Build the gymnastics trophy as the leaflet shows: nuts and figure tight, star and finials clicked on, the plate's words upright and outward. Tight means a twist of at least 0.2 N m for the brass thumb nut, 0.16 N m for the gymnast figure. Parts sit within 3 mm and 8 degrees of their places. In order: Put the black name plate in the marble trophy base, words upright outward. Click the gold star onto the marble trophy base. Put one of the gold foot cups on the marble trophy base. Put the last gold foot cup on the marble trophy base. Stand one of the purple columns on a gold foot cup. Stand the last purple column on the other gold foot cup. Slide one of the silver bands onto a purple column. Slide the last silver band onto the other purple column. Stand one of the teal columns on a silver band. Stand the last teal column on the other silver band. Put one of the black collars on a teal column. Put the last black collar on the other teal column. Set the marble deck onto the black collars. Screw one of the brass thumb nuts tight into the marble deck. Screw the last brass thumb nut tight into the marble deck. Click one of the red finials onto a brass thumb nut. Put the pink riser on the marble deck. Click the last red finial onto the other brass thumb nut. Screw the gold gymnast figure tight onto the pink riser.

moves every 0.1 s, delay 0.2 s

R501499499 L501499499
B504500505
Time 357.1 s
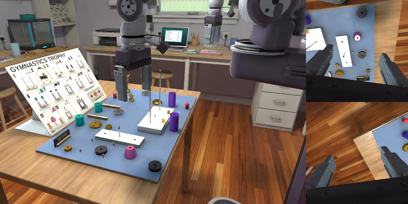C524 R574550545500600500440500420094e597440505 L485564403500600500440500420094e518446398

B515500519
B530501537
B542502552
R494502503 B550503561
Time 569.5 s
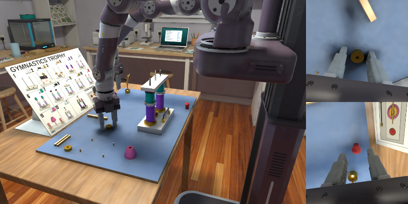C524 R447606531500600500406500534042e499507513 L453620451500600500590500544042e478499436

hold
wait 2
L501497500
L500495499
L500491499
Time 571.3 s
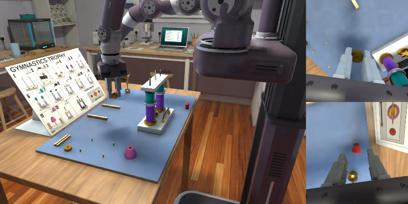C524 R447607531500600500406500534042e499507513 L462583450499600500590501544023e490463432

L530463503
L530469501
L529480499
L528490499
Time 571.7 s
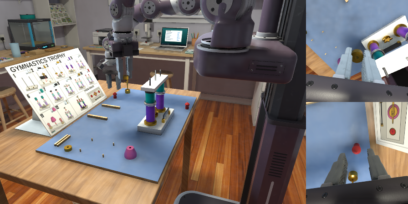C524 R447606531500600500406500534042e499507513 L474565451499600500590501544023e503448429

L528498498
L528501497
L525501498
L522502498
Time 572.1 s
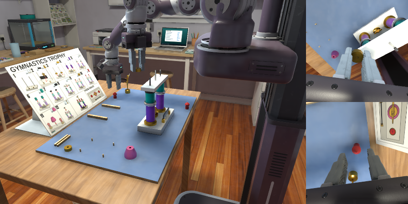C524 R447606531500600500406500534042e499507513 L485560450500600500590500544023e511442427

L516503498
L509503499
L504504500
L502504500
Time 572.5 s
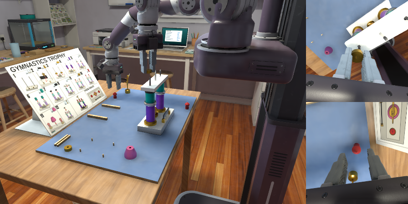C524 R447606531500600500406500534042e499507513 L494561450500600500590500544023e515441428

L501504499
L501504499
L501503499
L501502500
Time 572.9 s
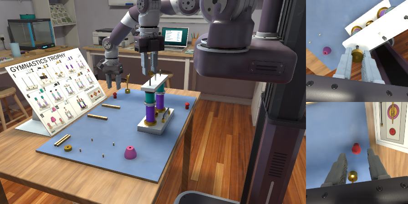C524 R447607531500600500406500534042e499507513 L495563450500600500590500544023e514442429

L501501500
hold
hold
hold
